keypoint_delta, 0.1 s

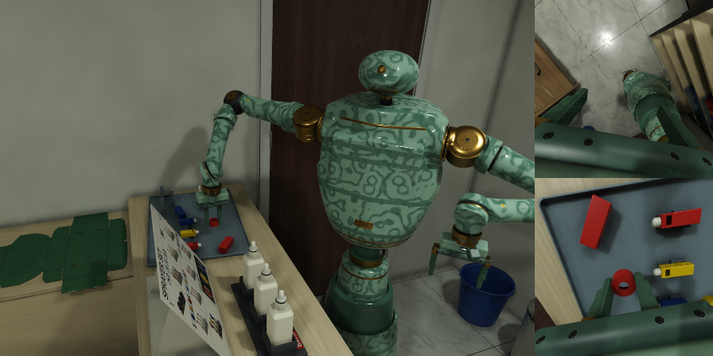R -188 773 1266, 0 100 0, -94 0 -33, 33. L 526 703 877, 0 100 0, -90 0 43, 110. Base. Camera 1694, 1 42 91, 100 -1 0

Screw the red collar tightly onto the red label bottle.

R519474458467501495534501504 L500500500 B500500500
